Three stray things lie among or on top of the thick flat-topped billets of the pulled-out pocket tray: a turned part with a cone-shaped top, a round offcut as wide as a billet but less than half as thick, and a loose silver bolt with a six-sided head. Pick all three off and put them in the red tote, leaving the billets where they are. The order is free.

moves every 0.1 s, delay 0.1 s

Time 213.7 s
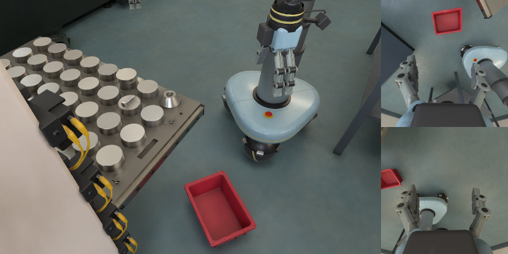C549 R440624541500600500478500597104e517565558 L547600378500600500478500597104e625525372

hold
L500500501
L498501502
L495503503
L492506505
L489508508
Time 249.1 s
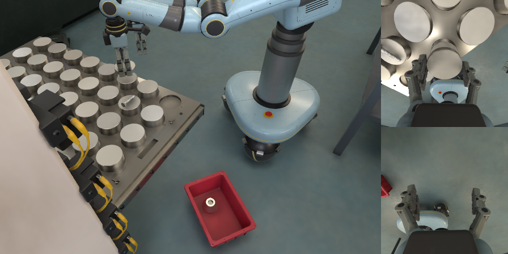C549 R440677541500600500478500597104e516631558 L440643452499600500477500597072e519601455

L508498494499500505500
L510497492498500506500
L513497491498500507500
L516497490498500508500
L518498488498500508500
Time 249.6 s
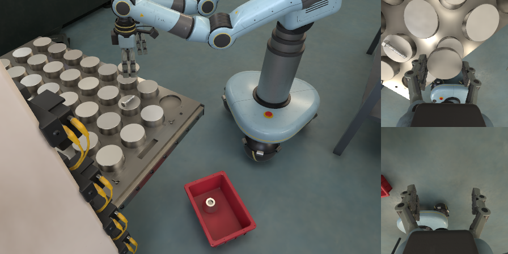C549 R440677541500600500478500597104e516631558 L445642448488599497477500597072e526613457

L520498486498500509500
L522498484497500510500
L523498484497500510500
L524498483497500509500
L526497481498500509500
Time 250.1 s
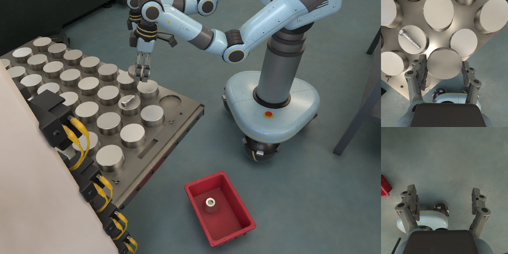C549 R440677541500600500478500597104e516631558 L456641441470595493477500597072e539629458

L528498479498500509500
L530499479498500508500
L531500477498500506500
L532499476499500504500
L533500476
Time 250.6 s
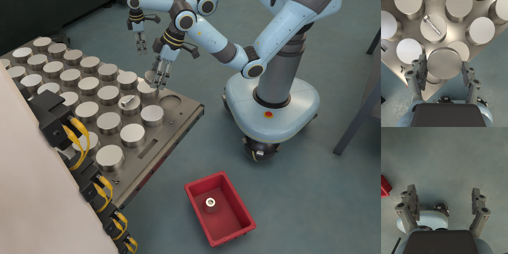C549 R440677541500600500478500597104e516631558 L471641430455589490478500597072e556641451

L534500476499501500500
L535501476499501499500
L535503476498500498500
L534505475498501497500
L533506474498501497500
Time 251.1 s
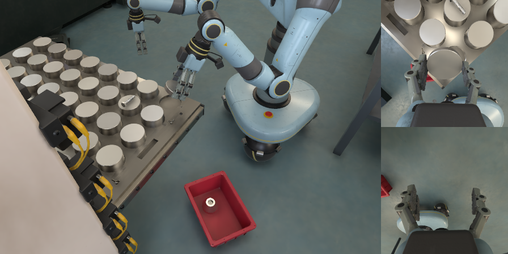C549 R440677541500600500478500597104e516631558 L490641417455588488478502598072e574644429

L534508474498501497500
L535510476497502497500
L533511476497502496500
L531511475498502496500
L529514476499503495500
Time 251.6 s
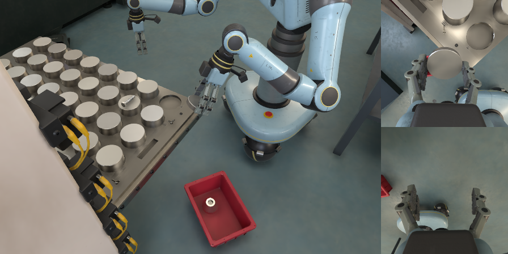C549 R440677541500600500478500597104e516631558 L508646404459590484481509598072e600633400

L528518479499504494500
L524523481500505492500
L521527484500506491500
L518529486500506491500
L516530488500506491500
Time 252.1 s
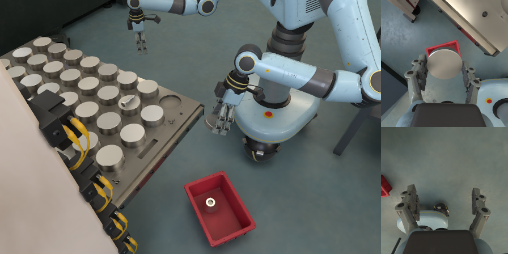C549 R440677541500600500478500597104e516631558 L521658393469594486491511599072e616610382

L514531489500506491500
L513532489499506492500
L512532490499506492500
L511533490499506493500
L508533489499507494500
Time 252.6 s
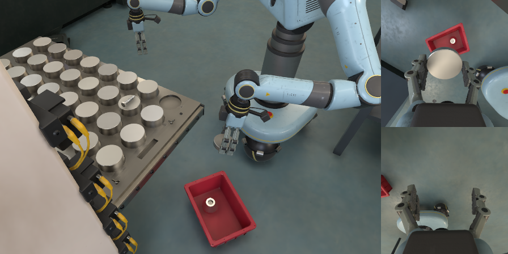C549 R440677541500600500478500597104e517631558 L528675387483598489504512599072e618618388

L506533488499507495500
L505532488499507496500
L504532487499507497500
L504531488499507498500
L504530490499506498500
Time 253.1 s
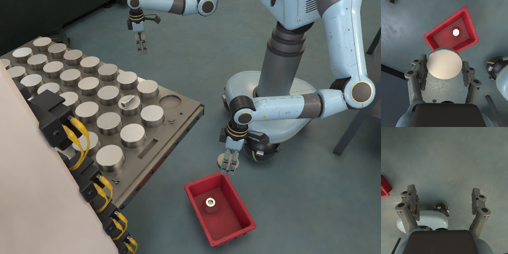C549 R440677541500600500478500597104e517631558 L532694381491599490519512598072e615628397

L503528491499506499500
L502526492499506499500
L503524492499505499500
L502521493499505499500
L502519493499504500500
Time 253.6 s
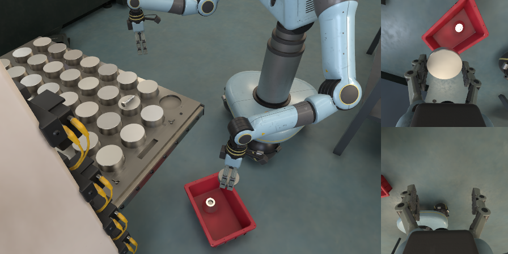C549 R440677541500600500478500597104e517631558 L534710376493599490530511595072e612634403

L502516494499504500500
L501513495499503500500
L500509497499502500500
L501506499
L501503500500501500500
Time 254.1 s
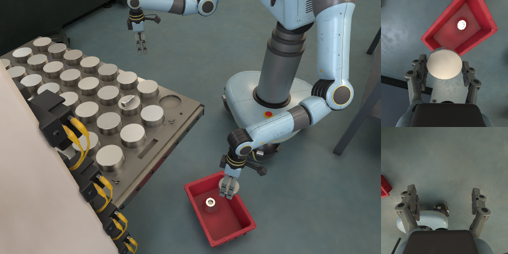C549 R440677541500600500478500597104e517631558 L534719373493599490536512592072e609636406

hold
hold
hold
R500502501 L501501500
R501508501e500508500 L501506500e500506500
R501515500e500517500 L502513501e501513498
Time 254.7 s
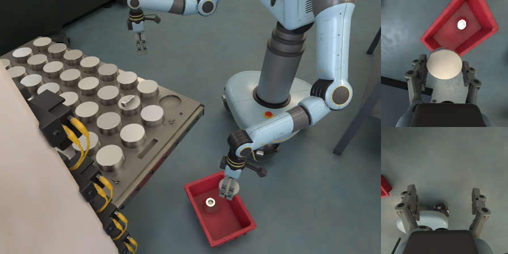C549 R440677541500600500478500597104e516631558 L535720373493599490537512592072e608637407

R501522500500500499500e499524500 L502520501500500499500e501518498
R501526500e499526500 L501525500e498521499
R501527501e500527500 L501526500e498521499
R500523500e500526500 L501522500e500520498
R500520500e499525500 L500518500e501518497
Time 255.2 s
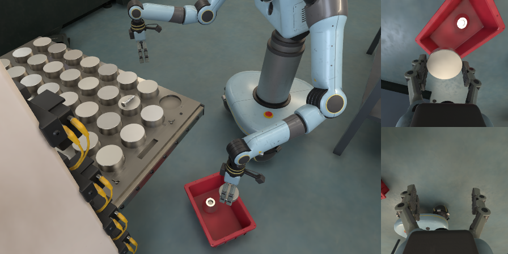C549 R440690541501600500478500597104e517643558 L536732373495599490537511592072e608646407

R500518500e499525499 L500517500e501517496
R500518500e499525500 L500518500e501518496
R500519500e498525499 L500519500e500518496
R500521500e499525500 L500520500e500519497
R500519500e499525500 L500519500e500518496
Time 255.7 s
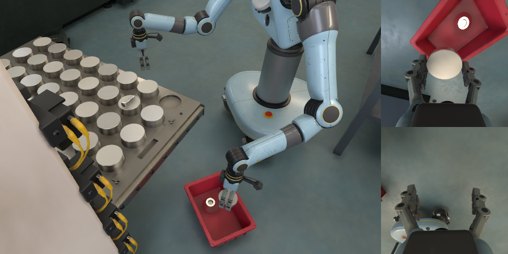C549 R440701541501600500478500597104e516657558 L536743373494599490537511592072e608656405

R500519500e499525500 L500518500e500518496
R500518500e498525500 L499517500e500517496
R500516500e498525499 L499517500e500517495
R499511500e497525499 L498513500500500501500e502515492
R498506500500500501500e497517499 L497506499e502509493
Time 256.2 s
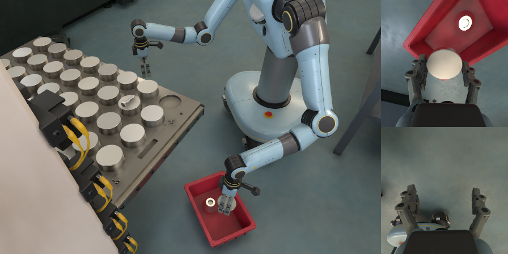C549 R440711541501600500478500597104e516670558 L535753373494599490537511592072e608666403

R499500500 L498500499
hold
hold
hold
hold
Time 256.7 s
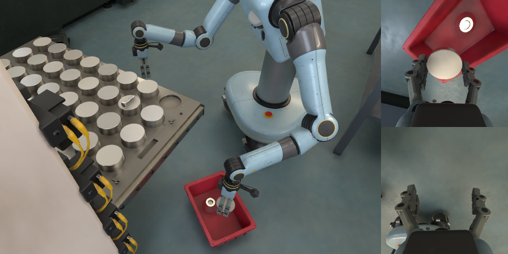C549 R440712541500600500478500597104e515674558 L535755373493599490537512592072e609668401

L500500500
L500502500
L501504500
R500500500 L501506499
L501509499
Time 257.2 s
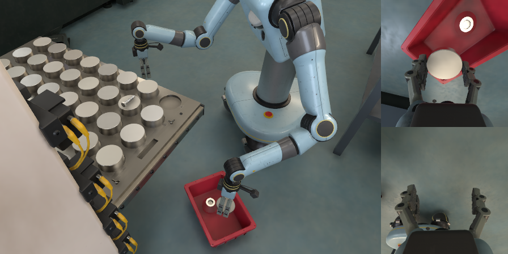C549 R440712541500600500478500597104e515674558 L535756373494599490537512592072e608668402

L501511499
L502513499
L501515499
L500517498501500500500
L501519498
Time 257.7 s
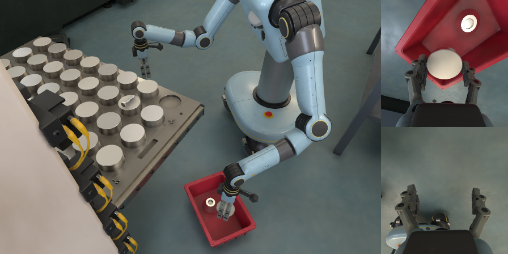C549 R440712541500600500478500597104e515674558 L535764372494599490537511592072e605671405

L501520499
L502521499
L501521499500500499500
L501521498
L500521498
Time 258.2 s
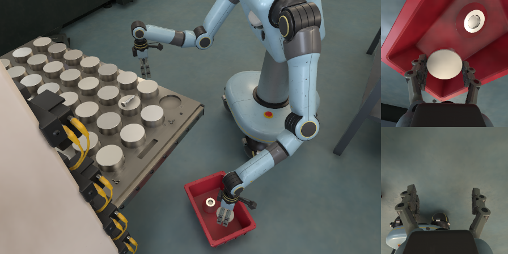C549 R440712541500600500478500597104e515674558 L535776371494600492538510592072e598675409

L501521499500500500500
L501520500
L501519499
L500518500501499500500
L500516500
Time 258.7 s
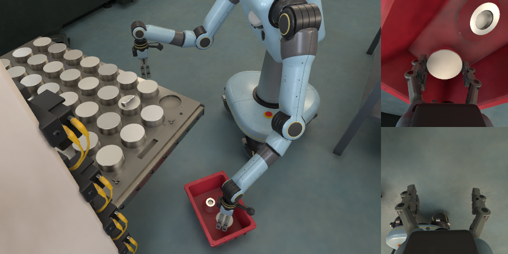C549 R440712541500600500478500597104e515674558 L536788371495600493538509592072e587678412

L500514500500500499500
L501512500
L500509499
L500507499
L499505499
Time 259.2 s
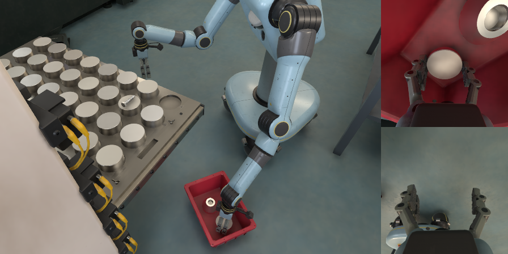C549 R440712541500600500478500597104e515674558 L536795370495600493537508592072e575677412

hold
L500500500
hold
hold
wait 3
L500500499
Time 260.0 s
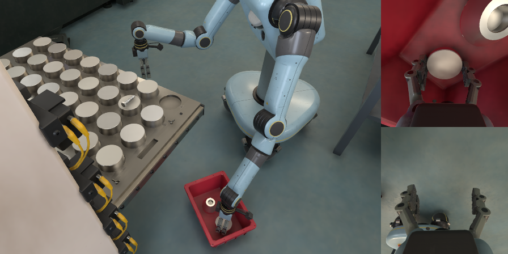C549 R440712541500600500478500597104e515674558 L536796370496600493537508592072e571677412

hold
hold
hold
L500500500500500500514
L500500500500500500511
L499499500
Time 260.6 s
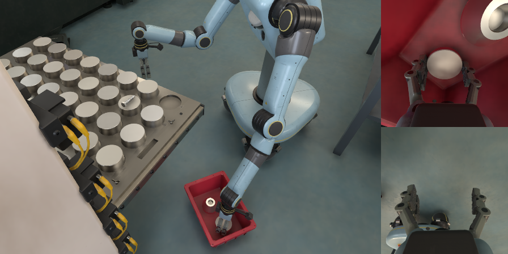C549 R440712541500600500478500597104e515674558 L536796370496600493537508592073e569676412

hold
hold
hold
L500497500
L500493500
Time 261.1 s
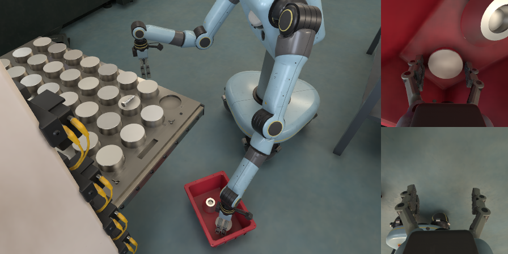C549 R440712541500600500478500597104e515674558 L536796370496600493537508592083e569676412

L501487500
L500482501
L500477502
L499472504
L497468509502497500500
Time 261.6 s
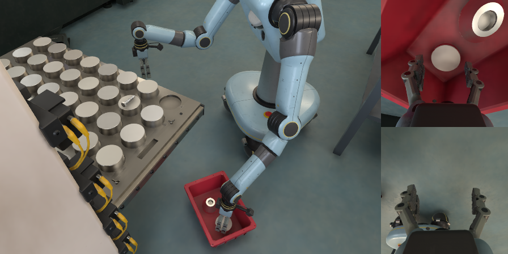C549 R440712541500600500478500597104e515674558 L536787371496600493537508592083e584678412

L496466512502494500500
L495464515503491499500
L495463516503489499500
L494464516503489499500
L495467515503489499500
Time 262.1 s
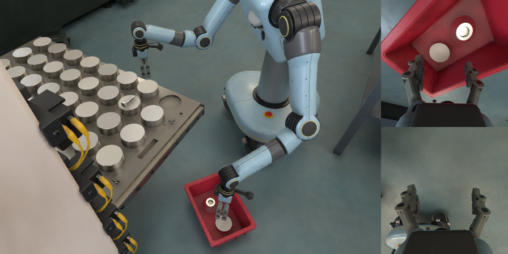C549 R440712541500600500478500597104e515674558 L533768378497600495524505597083e599676410

L495469512504490499500
L496471510504491499500
L497475507503492499500
L497480506502494499500
L498486503501496499500
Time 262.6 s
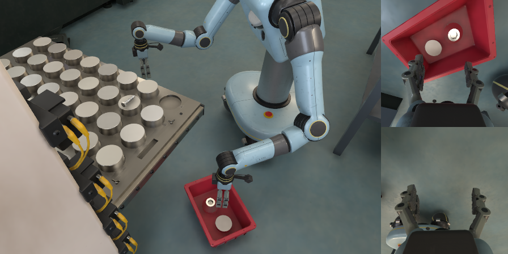C549 R440712541500600500478500597104e515674558 L531753384499600499507501600083e604672405

L500492502501497500500
L500496501
L500498500
hold
hold
R500499500
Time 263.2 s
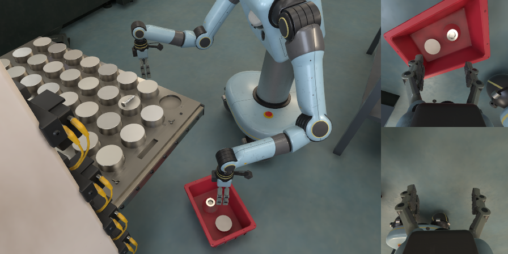C549 R440712541500600500478500597104e515674558 L531750384500600500504500600083e605671404

R500494500e500496500 L499495500e499497500
R499487500500500501500e500488500 L498488500e499492501
R499479500e501479500 L498481499e499485502
R499475500e500474500 L499476499500500501500e500481502
R500471500e500473500 L499472500e502479501
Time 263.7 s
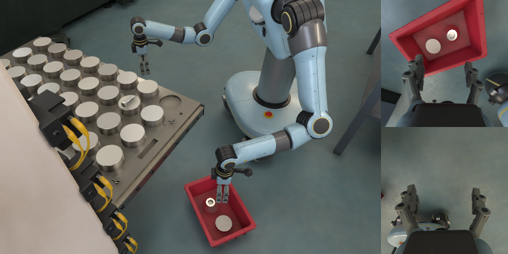C549 R439705541499600500478500597104e515670558 L530744384499600500504500600083e605667404

R500475500e501474501 L500475500e501480502
R500479500e502475501 L500478500e499482504
R500480500e502475501 L500480500e499482504
R501478500e502475501 L500479500e499482504
R501479500e502475501 L501479501e499482504
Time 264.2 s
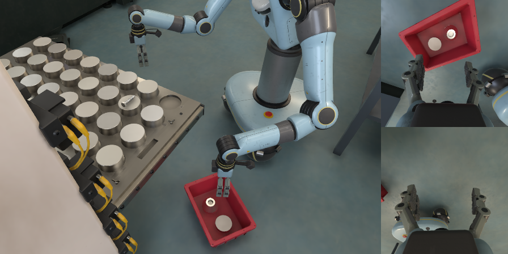C549 R439693541499600500478500597104e515655558 L529731384498600500504500600083e605657405

R500480500e502475501 L501480501e499482505
R500480500e502475501 L501480500e499482504
R501480500e502475501 L501480500e499481504
R501480500e502475501 L501479500e499481504
R501481500e502475501 L502480501500500499500e499481504
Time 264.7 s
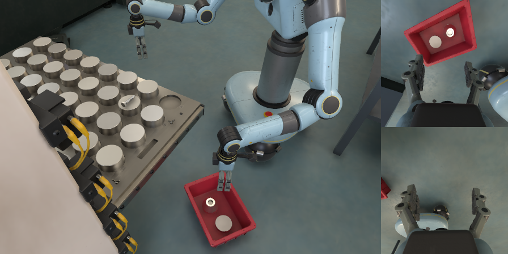C549 R439682541499600500478500597104e516642558 L530720384499600500504500600083e605646407

R501485501e502475501 L502484501e498482506
R501491501e502479501 L502491501e497486506
R501498500500500499500 L502497500
L501500500
hold
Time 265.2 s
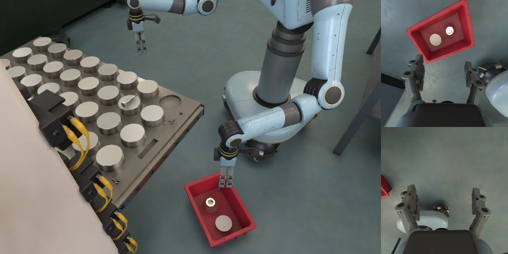C549 R440678541501600500478500598104e516630558 L531715384500600501504499600083e604639409

L499497500500500500500
hold
hold
L500497500
L500494500499499501500
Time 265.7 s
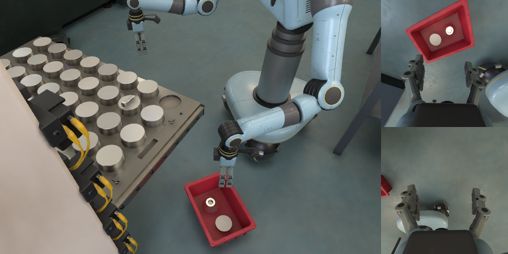C549 R440677541500600500478500597104e516631558 L531715384500600501504499600083e604639409

L500490500499498501500
L499485500499497502500
L499480500499496502500
L499477501499496503500
L499474502499495504500
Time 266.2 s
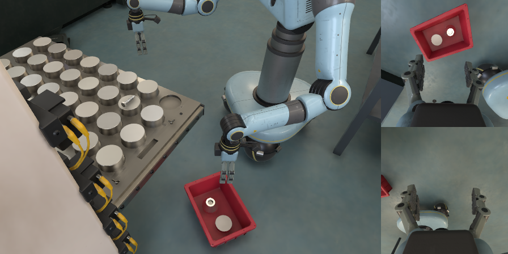C549 R440677541500600500478500597104e516631558 L530707385497600499498501600083e607637407

L498471502499494504497
L495468503499494505500
L494466504499493506496
L493464505499493506500
L493462505498493507496
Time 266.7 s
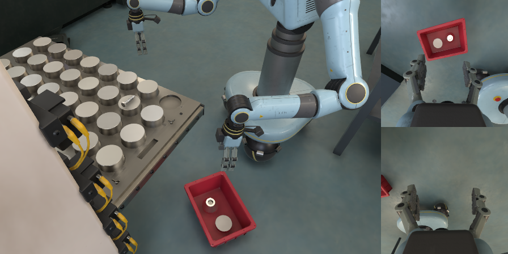C549 R440677541500600500478500597104e516631558 L528691386488599495487504599077e614630399

L492462505498492508500
L492462506499492509496
L490463507499493510500
L489463508498494511496
L487464508499494511500
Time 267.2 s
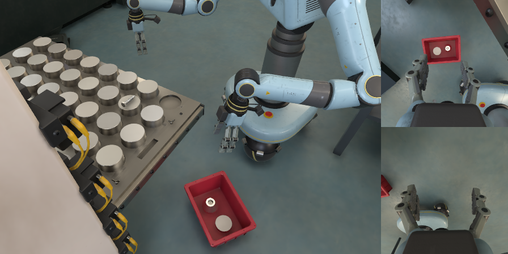C549 R440677541500600500478500597104e516631558 L524671389473596488472504596067e618618388

L485464509499494510496
L482466510500493509500
L479469512501492509497
L476475514502491506500
L472479515504491504496
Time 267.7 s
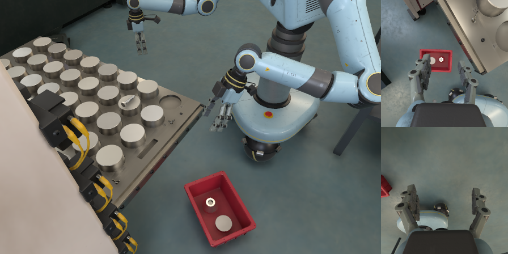C549 R440677541500600500478500597104e516631558 L514653395459590483459499591059e615613384

L468482517505492503500
L466484517506492502496
L464486517506492502500
L462489516505493502496
L462491515504493502500
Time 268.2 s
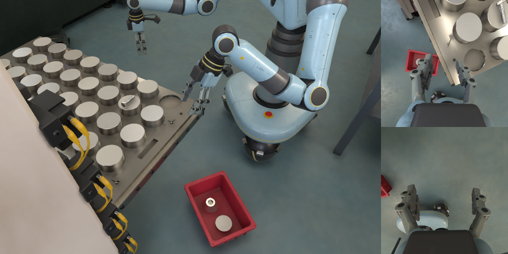C549 R440677541500600500478500597104e516631558 L497644403457589486446487583049e590636405

L463493514504492502497
L463496514504491500500
L462498513503491498496
L463499512503491496500
L465500511504491494500
